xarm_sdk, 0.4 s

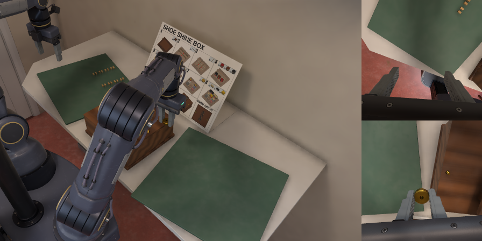R 440 -131 1079, 1 0 -100, -18 98 0, 24. L 355 407 1119, 0 0 -100, 26 -96 0, 80. Base. Camera -108 -627 1825, 55 44 -71, 66 -75 5
right.set_servo_cartesian([440.1, -131.5, 1079.0, -179.9, 0.4, -169.5])
right.set_gripper_position(188)
left.set_servo_cartesian([355.5, 406.7, 1119.3, -179.9, 0.1, 15.2])
left.set_gripper_position(621)
base.move(0.0, 0.0, 0.0)

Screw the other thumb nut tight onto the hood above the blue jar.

right.set_servo_cartesian([416.1, -81.1, 1074.1, -179.7, 0.2, -146.6])
right.set_gripper_position(2)
left.set_servo_cartesian([355.5, 407.1, 1119.2, -179.9, 0.1, 15.2])
base.move(0.0, -0.1, 0.0)
